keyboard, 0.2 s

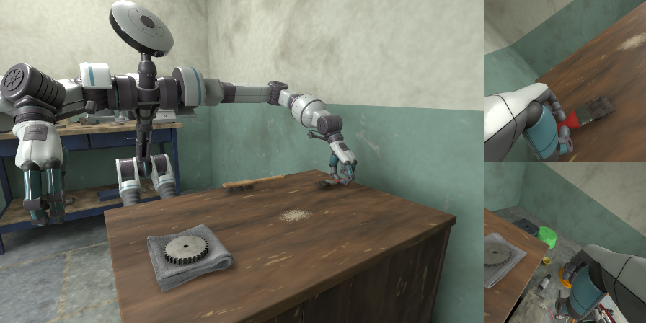R -361 217 474, 0 100 0, 43 0 -90, 42, tips 22 27 153, 30 89 154, 6 90 154. L 401 358 1021, -1 100 0, -43 -1 90, 2, tips 24 -41 132, 27 -72 134, 8 -54 79. Camera 369, 0 25 97, 100 0 0

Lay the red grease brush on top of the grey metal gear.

R> x1 L> a1 r26 s2 x2 thumb -1 8 4 index -2 -8 5 middle 0 0 -1
